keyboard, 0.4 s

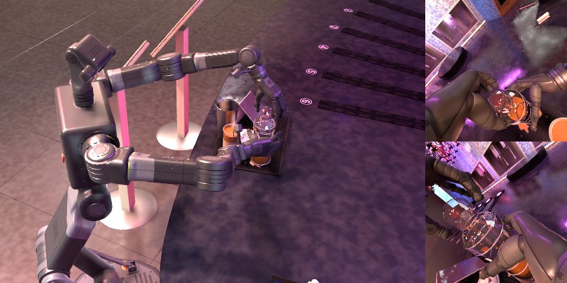R 229 1122 1512, 19 19 96, 98 0 -19, 96, tips 15 -13 123, 21 106 124, 3 107 125, -13 107 122, -28 105 102. L 231 1024 1506, 2 100 -3, -77 3 64, 70, tips 15 -4 124, 21 -89 126, 4 -89 126, -13 -90 121, -27 -90 109. Camera 2239, 2 61 79, 100 -3 0

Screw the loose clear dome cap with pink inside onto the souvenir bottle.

R> a4 r7 s16 L> a1 r17 q2 l2
